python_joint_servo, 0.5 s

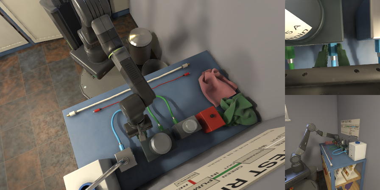R joints 16 41 68 -5 46 12, 679 -257 54, 38 -18 -91, -42 -91 0, 19. Torso joints 281. Base. Camera 726 -315 785, -23 28 -93, 77 64 0
arm.servo_j([0.273, 0.718, 1.189, -0.093, 0.805, 0.213])
arm.gripper.move(0.019)
torso.move(0.281)
base.move(0.000, 0.000, 0.000)

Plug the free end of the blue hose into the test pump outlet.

arm.servo_j([0.275, 0.716, 1.192, -0.088, 0.810, 0.209])
arm.gripper.move(0.032)
